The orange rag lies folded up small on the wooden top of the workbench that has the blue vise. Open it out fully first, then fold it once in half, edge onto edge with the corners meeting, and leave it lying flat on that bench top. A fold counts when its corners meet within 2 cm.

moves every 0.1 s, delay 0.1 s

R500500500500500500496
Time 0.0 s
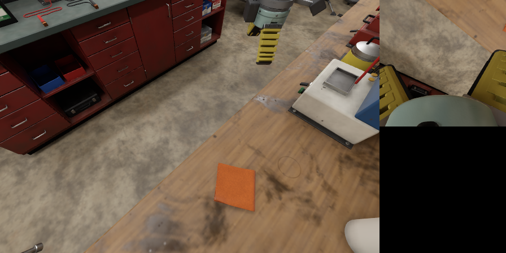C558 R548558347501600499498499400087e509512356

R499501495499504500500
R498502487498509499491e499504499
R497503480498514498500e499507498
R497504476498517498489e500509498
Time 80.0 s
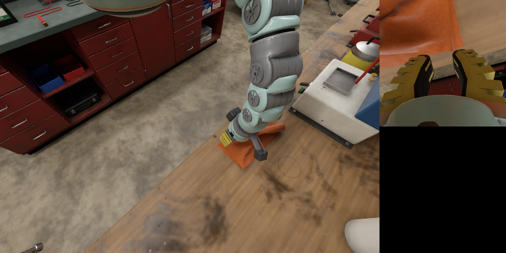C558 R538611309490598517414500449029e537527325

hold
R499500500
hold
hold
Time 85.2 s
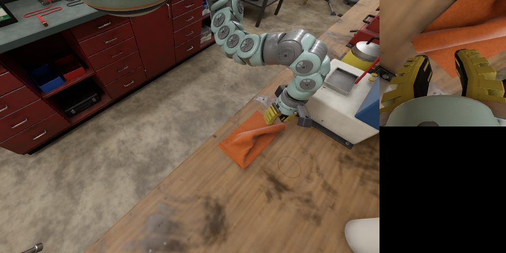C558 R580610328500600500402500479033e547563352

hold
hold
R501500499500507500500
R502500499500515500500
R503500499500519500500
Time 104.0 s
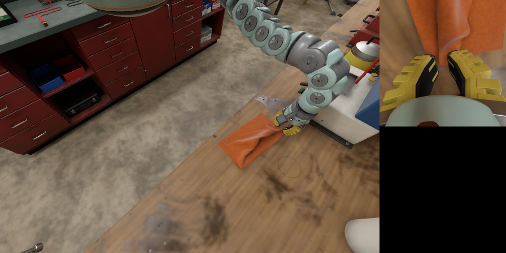C558 R588617324496600506443493582015e566559353

hold
R502504500
R503508501
R502510501
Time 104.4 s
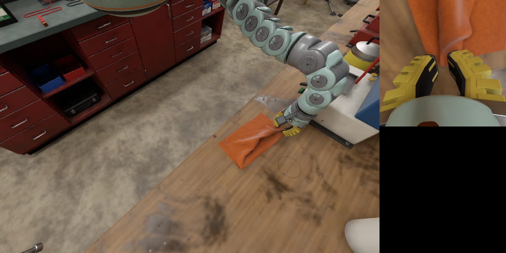C558 R588618324496600506443493582015e566559353

R500511500
R499511499500500500500
R499510500500500501503
R500506502500500500500
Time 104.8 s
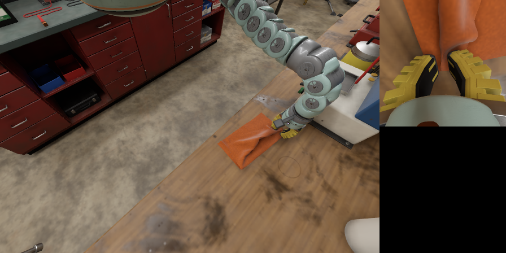C558 R589622324496600506443492582015e568560353

R499503503499500499507
R497503503498500499500
R497503504498500499507
R496503504
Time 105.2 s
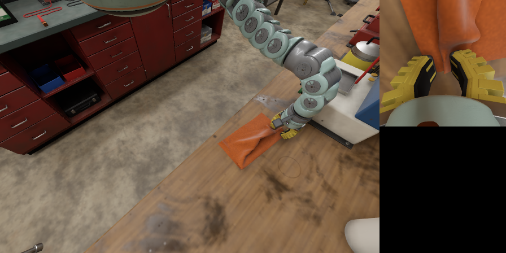C558 R589623324497600504443495582026e566561354

R497504504498500499504
R497504504498500499500
R496504505498500499504
R496504505
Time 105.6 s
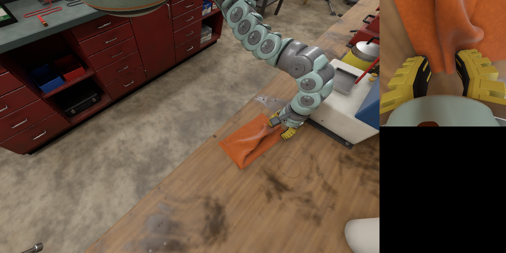C558 R588623325499600502443498582039e562564356

R497504504499499500497
hold
hold
R498504503
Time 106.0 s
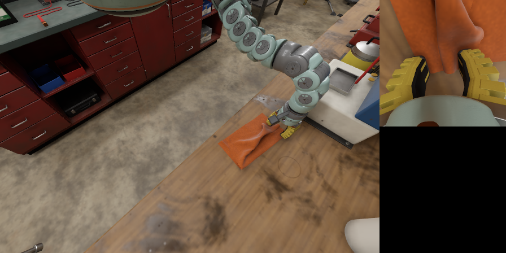C558 R587623326500600500443500582040e559566356

hold
hold
hold
R497505504500500500506
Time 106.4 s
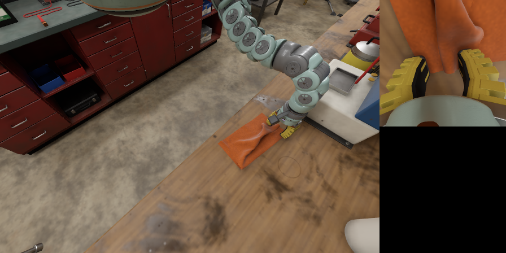C558 R587623326500600500443500582040e559566356

R496505505500500500513
R496506506
R496506506501500501519
R495507507
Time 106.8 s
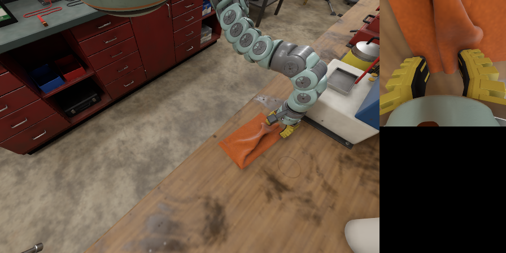C558 R587623327501600500443501582043e557567356

R495507506501500501518
R496507506500500501500
R497506505500500500505
R496506505
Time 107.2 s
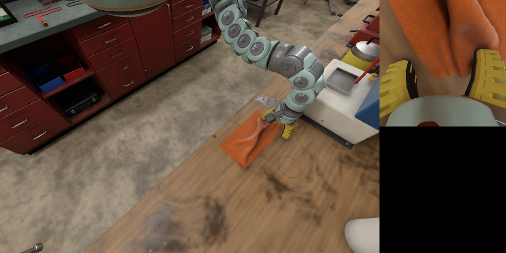C558 R586624329500600500443500582071e555568356

R496505504
hold
hold
hold
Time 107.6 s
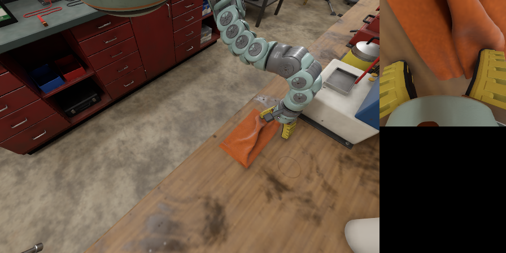C558 R585624330500600501443499582073e554569356

R499496501499500500494
R499488502499499500483
R499483503498496500500
R498484505499493500469
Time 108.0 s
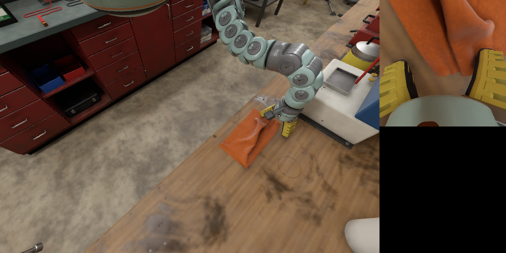C558 R584621330500600501442499582070e553568356

R496489509500489500500
R494492510500486500468
R494494511501484500500
R495495510501485500500
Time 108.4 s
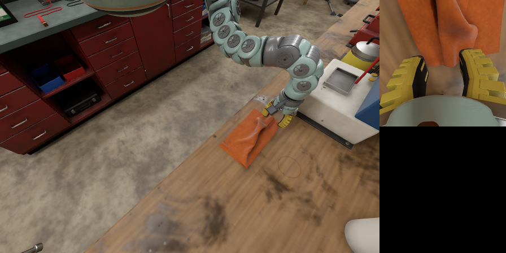C558 R583616334500600499429501571038e548566355

R497497507501491500500
hold
R500500500500499500500
hold
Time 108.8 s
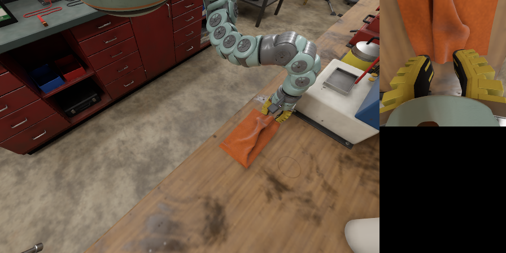C558 R581615336500600500422500563029e545566355

hold
R502506499500500500496
R503511498
R502514498500500501500
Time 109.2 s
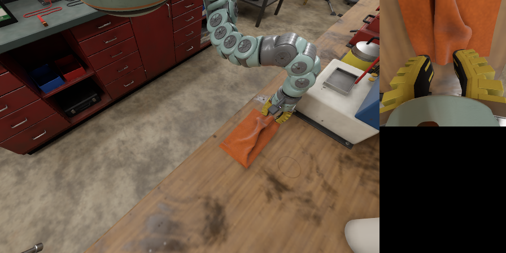C558 R582617336500600500422500562029e546567355

R501513499
R500513499
R500511500
R499507501
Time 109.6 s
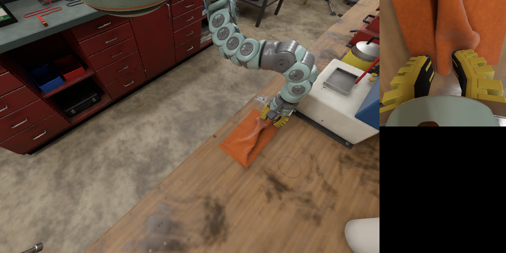C558 R582622335499600500422499562027e548569357

R497504503500500500509
R496504504
R495504504501500500516
R494504504
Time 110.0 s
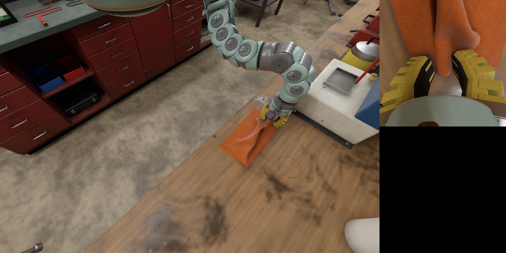C558 R582623336500600500422500562027e547570357

R494504504500500501518
R495504504
R495505504501501500508
R495505504501501500500
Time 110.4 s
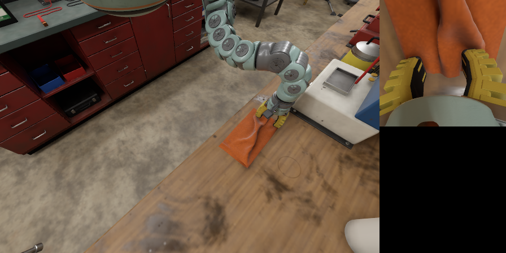C558 R580623337500600500421500562052e545571357

R496505504500500501503
R496505504500500501500
R496505503
hold
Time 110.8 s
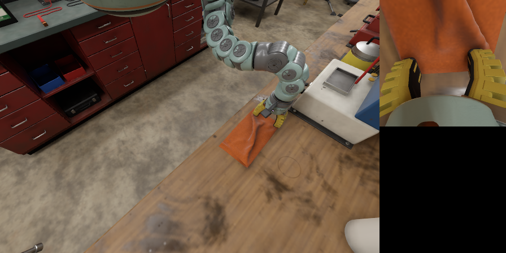C558 R580623338500600499422501562059e543571357

hold
R497499502501500501496
R497492502501500501490
R497485500500497500500
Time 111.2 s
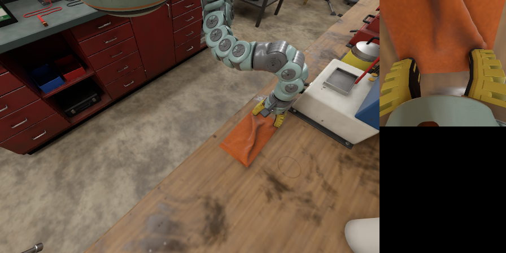C558 R579623338500600500422500562061e543571357

R497481496500494500500
R495482494501490500500
R494482492501487500489
R494484492500486500500
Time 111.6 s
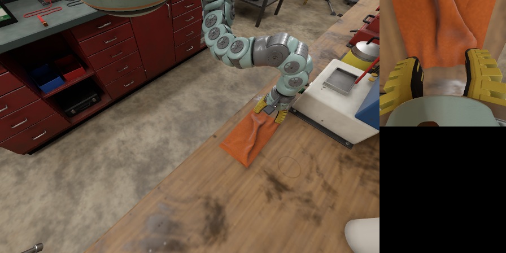C558 R577615337500600500415500553052e541568355

R494488493500489500500
R496494497501494501500
hold
R500500500500499500500
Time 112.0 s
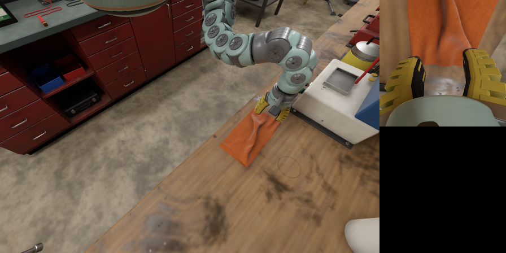C558 R575611334500600500409500542050e539564353

hold
hold
R495503493500498500497
R489505486500495500500
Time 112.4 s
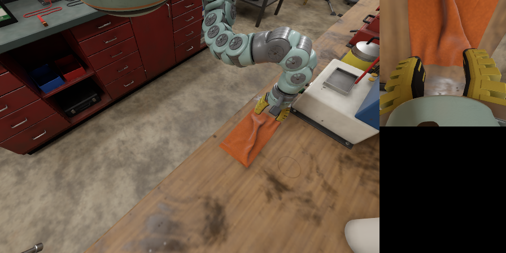C558 R575611334500600500409500541050e539564353

R482506479500493500500
R479507475500491500493
R478508472500491500500
R479508473499491500500
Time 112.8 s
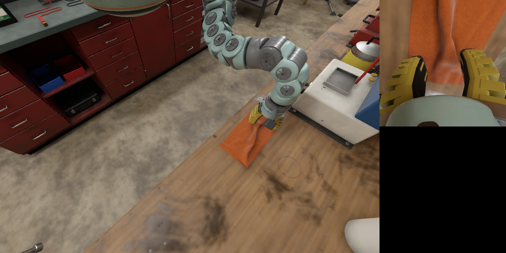C558 R568614325500600501405500531044e537564351

R484509479499493500500
R490510487499495500500
R496512494
R498514498
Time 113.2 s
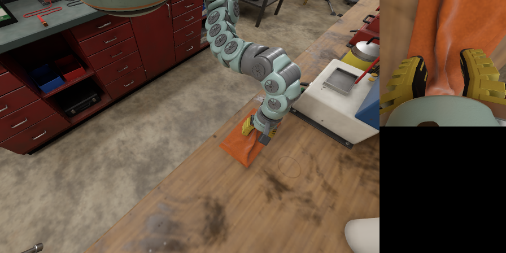C558 R562618317500600501402500522044e536565349

R499515500
R500513500500500500503
R500508500
R497505501500500500508
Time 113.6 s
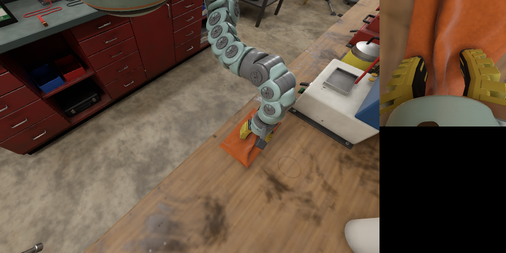C558 R562623317500600501402500522044e537568349

R495505502
R495505502500500500510
R496505503
R497505503500500500504
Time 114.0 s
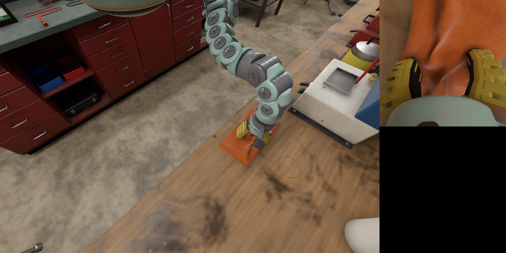C558 R560623317500600500402500522058e536568349

R496505503
R496505502
R497505502501500501497
hold
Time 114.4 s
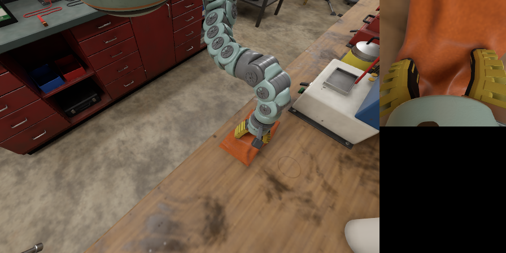C558 R560623317501600500402501522064e534569350

hold
hold
hold
R498505502500500501490
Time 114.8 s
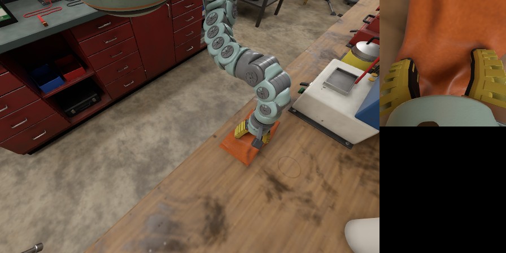C558 R559623317500600500402500521063e534568350

R498505502500501501490
R497505502501501501505
R497506503501500500507
hold
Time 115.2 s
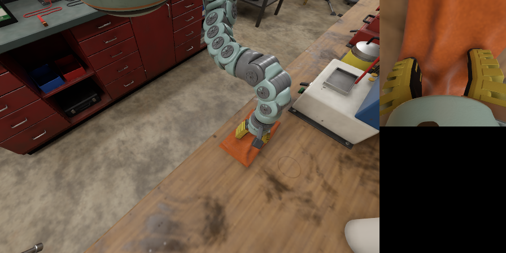C558 R559623317500600500402500521057e534568350

hold
R498506502501501501500
hold
hold
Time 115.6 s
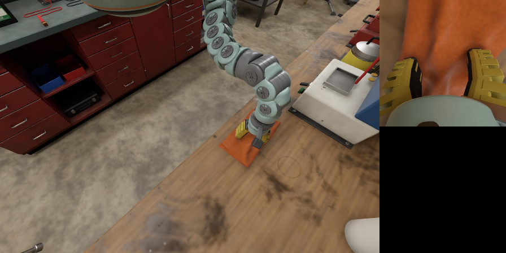C558 R559623317500600500402500521057e534568350

R498503502501500501496
R499498502501500500490
R499490502500500500490
R499483502500500501503
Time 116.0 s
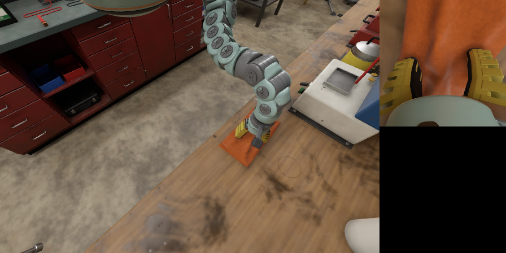C558 R559623317500600500402500521056e534568349

R499481502500496501500
R498483504499490500505
R496487506498485500500
R496489507498482500505
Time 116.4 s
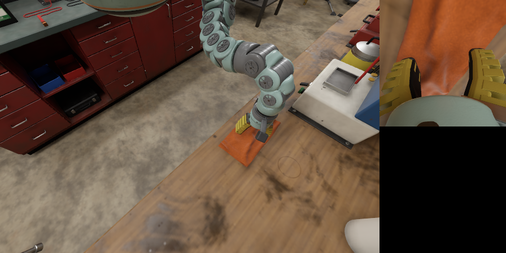C558 R558615319500600498401500512063e531565349

R495489507499481500500
R495489507498481500500
R495490508498481501500
R496490509498481501504
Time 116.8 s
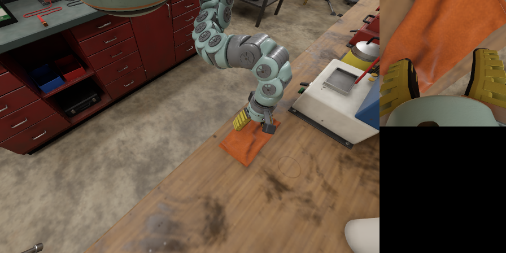C558 R556610322500600494401500485066e525563350

R496489508498481500500
R496489507498481500500e489501502
R495489507498481500500e490500501
R495489507498481500505e489496502
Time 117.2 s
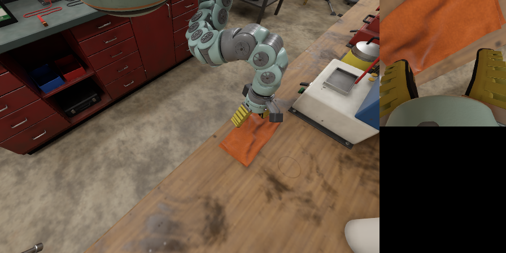C558 R554606325502600491409498458071e520561351

R495490507498481500500e488492502
R495490507498482500500
R496490507498482500500
R496490507499484500500
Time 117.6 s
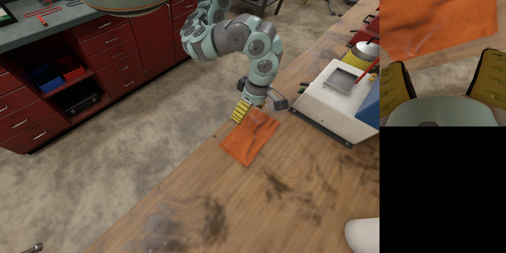C558 R552601328504599488424495436077e515559352

R497494504500490500500
R499498502500496500500
hold
hold
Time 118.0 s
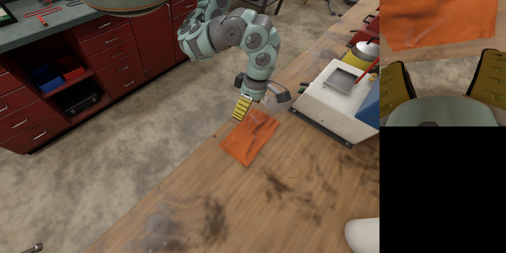C558 R551599330506599487432495427077e512557352

R503503499500493501500
R507505499500485502495
R508507500501481502500
R508507501501481501492
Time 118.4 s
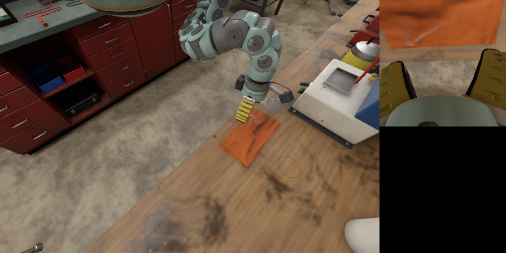C558 R553600329506599489443494418077e514558352

R507507500500482501500
R507506500500482502489
R508506500500481502500
R508506500500481501495
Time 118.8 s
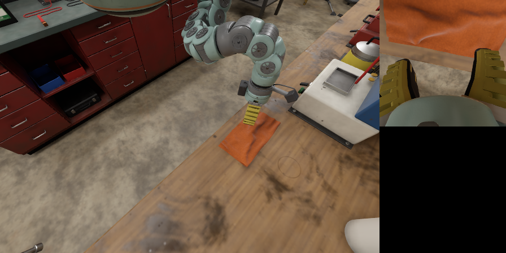C558 R556603330506599491467494406067e517560352

R508506500500481501500
R507506500501482501495e509507499
R508506500501482502500
R507507500500481502496
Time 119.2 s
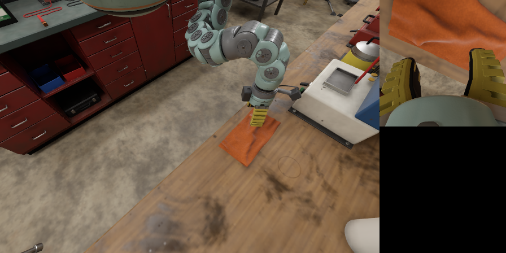C558 R559606330506600494494494400061e520562351

R508507501500481502500
R507506501500482501495
R508506500500482501500
R508506500500481501495
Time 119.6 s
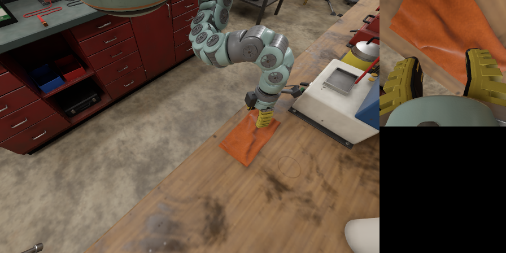C558 R562609330505600496521494402054e524563351

R508506500501481502500
R508506500501481502496
R508507500500482501500
R507507500500482501495
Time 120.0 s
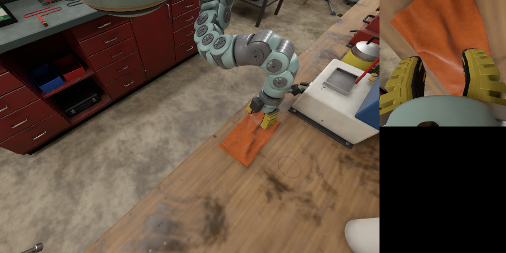C558 R566611330504600498547497412049e529564351

R507506500500482502500
R508505500500481502495
R508506500500481501500
R507507500500482501495
